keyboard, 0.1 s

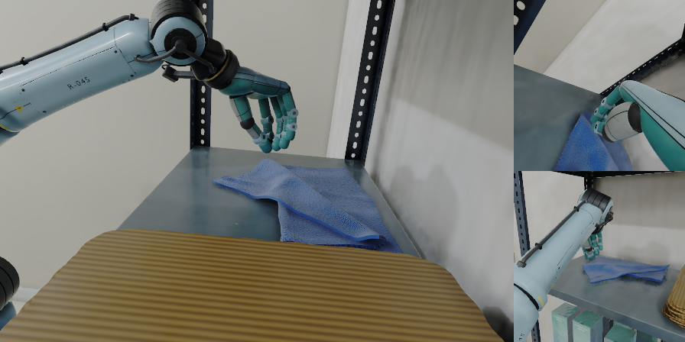R 34 177 644, 35 94 3, 64 -26 72, 0, tips 17 50 147, 26 62 149, 4 60 148, -15 61 145, -33 64 130. Camera 1542, 2 34 94, 100 -7 0

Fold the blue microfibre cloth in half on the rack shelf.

> a3 f1 s3 q1 thumb 0 -7 1 index 1 7 1 middle 0 7 1 ring 0 6 1 little -1 4 1
